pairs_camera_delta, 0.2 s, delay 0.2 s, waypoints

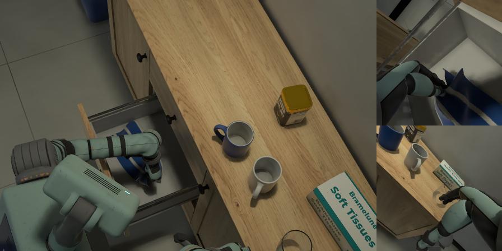R 86 318 1241, -8 42 90, 91 -34 24, 81, tips 13 -10 103, 18 89 104, 3 90 105. L -141 173 1868, -25 14 96, -47 -88 1, 0, tips 8 -37 105, 18 -39 105, 2 -44 107. Camera 2200, 8 -42 -90

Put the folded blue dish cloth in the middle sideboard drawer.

R: position x=+0 y=+0 z=+0 | L: position x=+5 y=+9 z=+5 rotation rx=-2.7 ry=+3.4 rz=+2.1 thumb thumb_x=+9 thumb_y=-37 thumb_z=-20 index index_x=-5 index_y=+21 index_z=-13 middle middle_x=+3 middle_y=+16 middle_z=-9
